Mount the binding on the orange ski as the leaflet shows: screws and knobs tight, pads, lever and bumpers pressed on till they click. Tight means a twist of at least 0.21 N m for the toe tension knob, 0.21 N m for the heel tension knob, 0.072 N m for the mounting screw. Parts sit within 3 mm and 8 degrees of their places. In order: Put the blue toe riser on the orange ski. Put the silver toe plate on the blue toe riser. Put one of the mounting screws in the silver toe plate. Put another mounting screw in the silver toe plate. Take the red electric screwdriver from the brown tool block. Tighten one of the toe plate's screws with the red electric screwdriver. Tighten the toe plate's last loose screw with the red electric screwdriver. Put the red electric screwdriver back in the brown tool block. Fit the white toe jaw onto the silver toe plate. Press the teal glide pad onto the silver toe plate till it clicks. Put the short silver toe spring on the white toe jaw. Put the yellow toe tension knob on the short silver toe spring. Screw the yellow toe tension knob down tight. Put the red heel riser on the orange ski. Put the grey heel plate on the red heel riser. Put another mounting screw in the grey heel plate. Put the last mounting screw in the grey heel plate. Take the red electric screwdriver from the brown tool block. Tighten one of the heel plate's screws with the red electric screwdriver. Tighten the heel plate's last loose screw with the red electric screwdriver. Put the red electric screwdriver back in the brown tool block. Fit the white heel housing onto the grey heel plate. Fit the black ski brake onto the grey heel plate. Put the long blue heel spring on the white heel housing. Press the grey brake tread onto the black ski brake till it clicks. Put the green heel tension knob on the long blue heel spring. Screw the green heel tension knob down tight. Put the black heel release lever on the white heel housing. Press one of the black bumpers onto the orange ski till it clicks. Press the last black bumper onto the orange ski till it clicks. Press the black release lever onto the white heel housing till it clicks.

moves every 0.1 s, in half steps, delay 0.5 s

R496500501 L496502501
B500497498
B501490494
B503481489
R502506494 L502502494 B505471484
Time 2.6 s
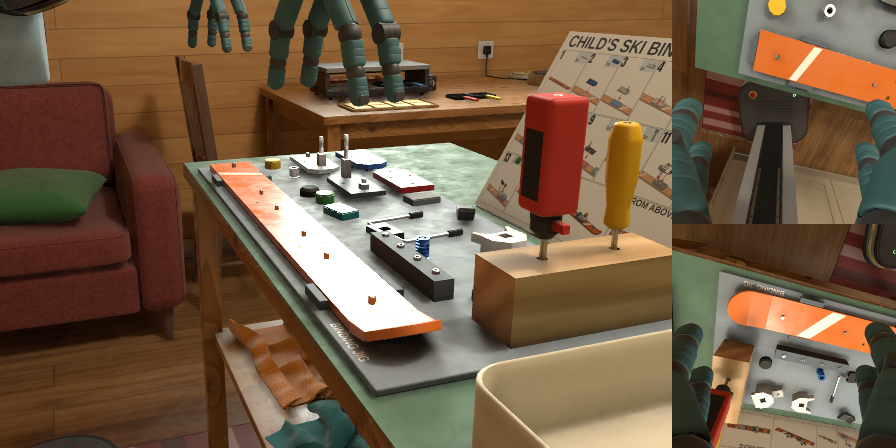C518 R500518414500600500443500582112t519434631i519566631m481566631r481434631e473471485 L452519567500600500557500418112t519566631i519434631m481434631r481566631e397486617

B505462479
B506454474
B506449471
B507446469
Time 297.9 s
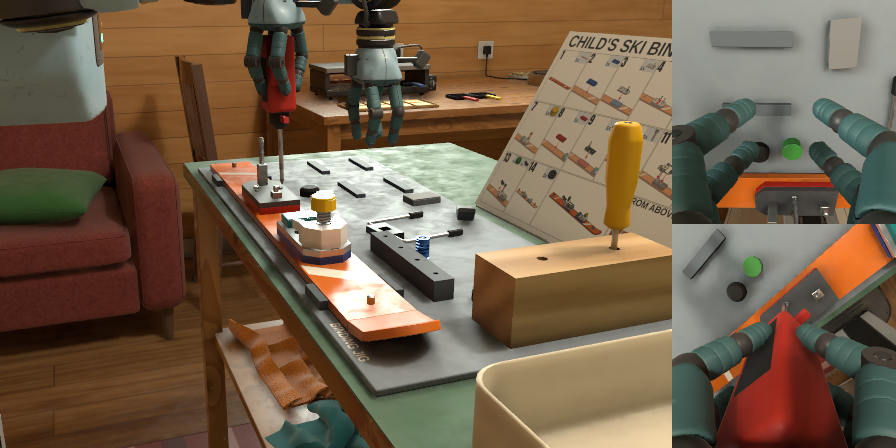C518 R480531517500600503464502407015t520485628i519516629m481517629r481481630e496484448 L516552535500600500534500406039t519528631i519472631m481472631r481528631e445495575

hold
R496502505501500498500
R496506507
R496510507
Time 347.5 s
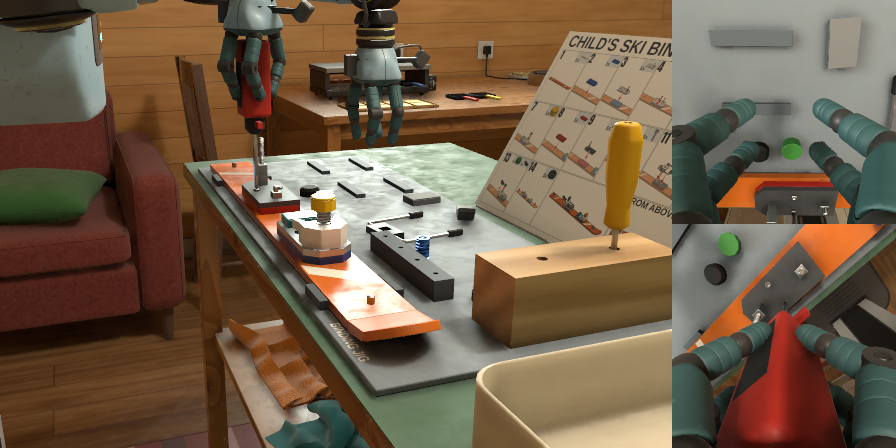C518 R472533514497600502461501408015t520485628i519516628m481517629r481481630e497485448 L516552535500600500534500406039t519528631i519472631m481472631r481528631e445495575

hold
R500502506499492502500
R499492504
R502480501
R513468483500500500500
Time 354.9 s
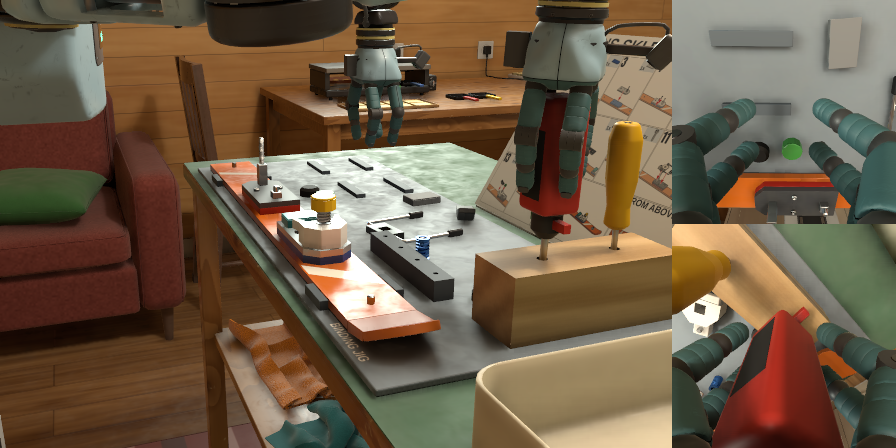C518 R551539413497600502459501409047t519468631i519531631m481532631r481468631e488493373 L516553535500600500534500406039t519528631i519472631m481472631r481528631e445495576

R497474503
R496444505
R496408505
R496380507t500504500i500496500m500496500r500504500
R496364520500504500500t500508498i500488498m500487498r500512498e516458524
R497368539498510499500t500504500i500496500m500496500r500504500e517446532
R496402580498522499500t500511497i500484496m500484496r500516496e525448547
R498446623496532499500t500498501i500503501m500503501r500497501
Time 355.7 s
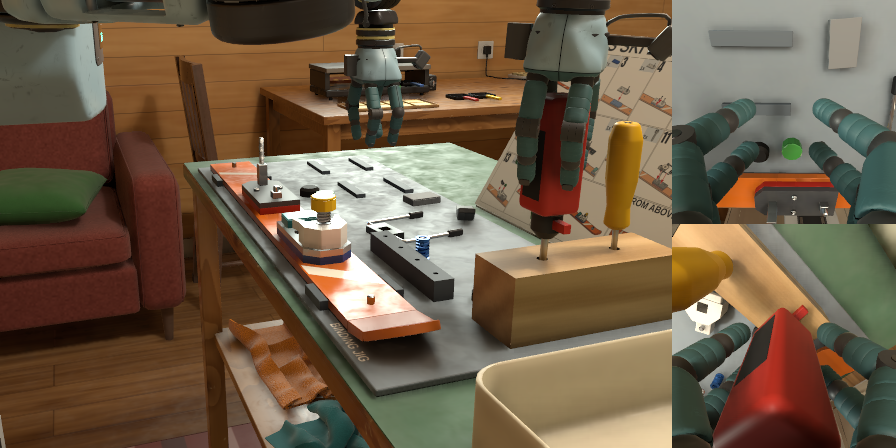C518 R551536413497600502459501409047t519469631i519531631m481531631r481469631e489492373 L516553535500600500534500406039t519528631i519472631m481472631r481528631e445495576

R500494651497540497500
R501532661497542497500
R499568642497538497500i500504501r500496501
R498596616499532498500
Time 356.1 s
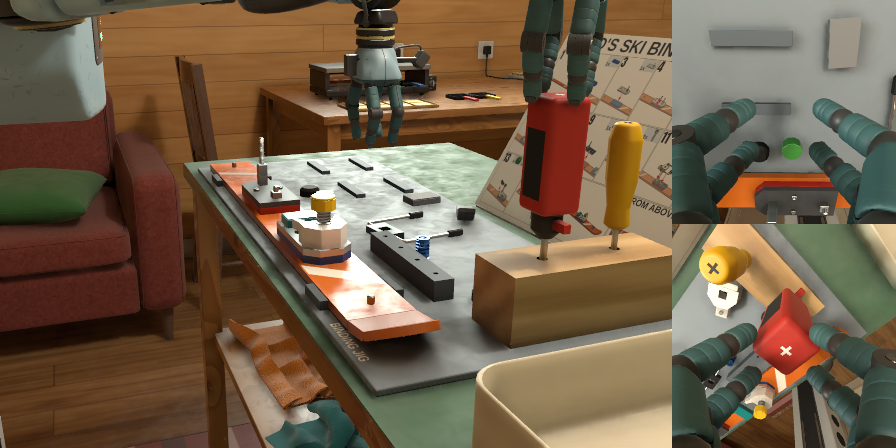C518 R551517415498600502458501409034t519474630i519524630m481524630r481476630e491486378 L516552535500600500534500406039t519528631i519472631m481472631r481528631e445494576

R497616579
R497630545501512498500
R497638522
R497642510
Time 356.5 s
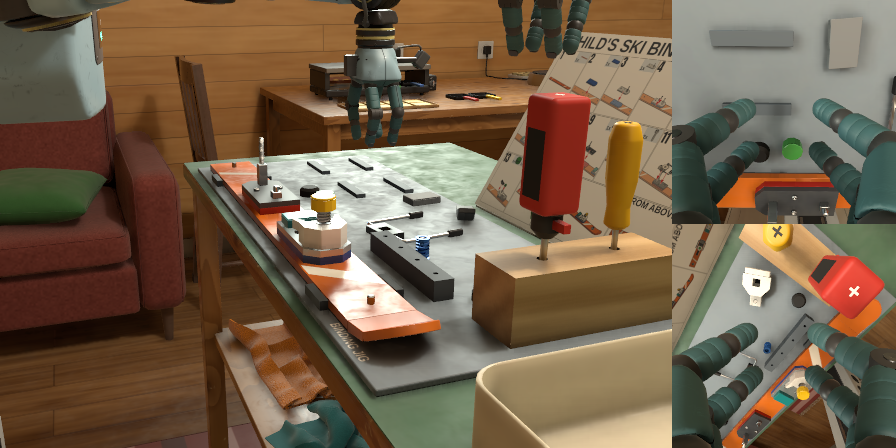C518 R552511434499600501442500419036t519473631i519526631m481525631r481474631e498480390 L516553535500600500534500406039t519528631i519472631m481472631r481528631e445495576

R496642505
R496640501
R496622501
R496600499
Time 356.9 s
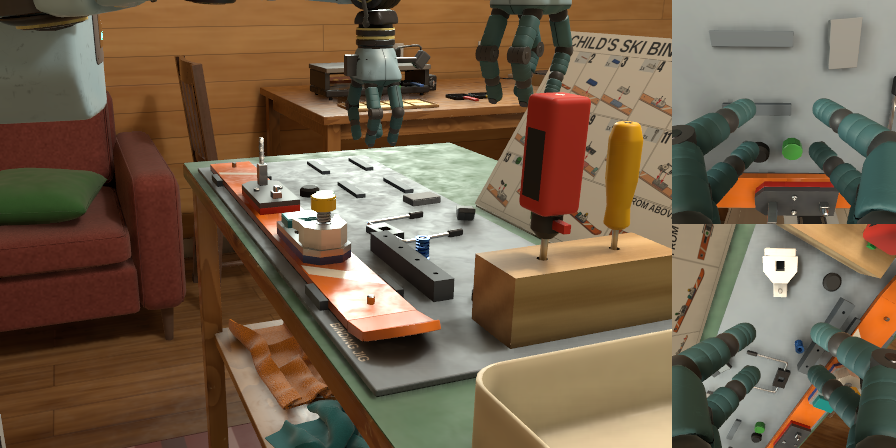C518 R552530450500600499431499428038t519473631i519527631m481527631r481473631e501488398 L516553535500600500534500406039t519528631i519472631m481472631r481528631e445494575

R496566499
R496536501
hold
hold
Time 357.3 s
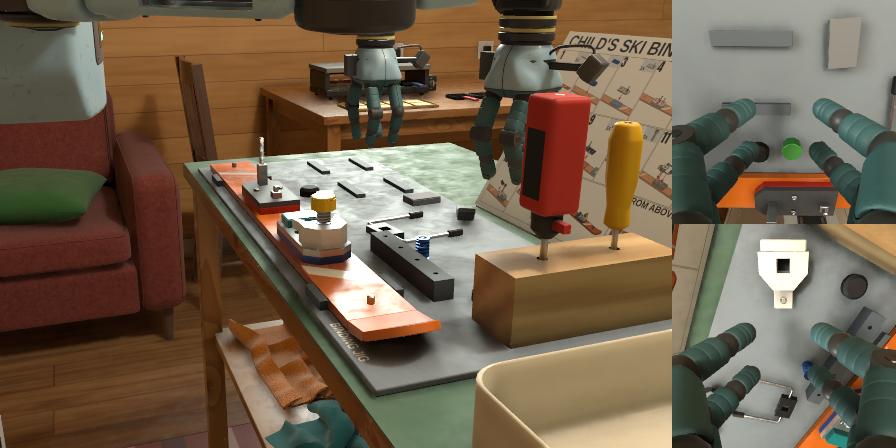C518 R552551450500600499430499428038t519473631i519527631m481527631r481473631e501496397 L516553535500600500534500406039t519528631i519472631m481472631r481528631e445494576

hold
hold
R499516502
R499532502500502500500
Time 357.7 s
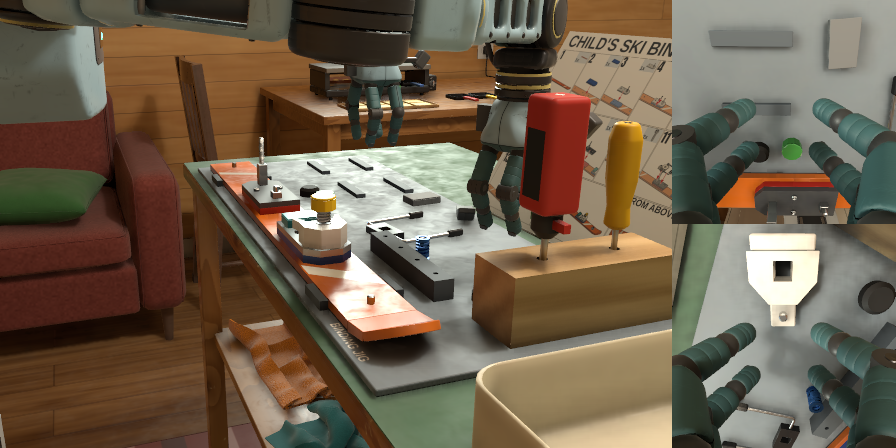C518 R552561450500600499430499428038t519473631i519527631m481527631r481473631e501499397 L516553535500600500534500406039t519528631i519472631m481472631r481528631e445494576

R499548502
R499554502
R497550503
R497540503
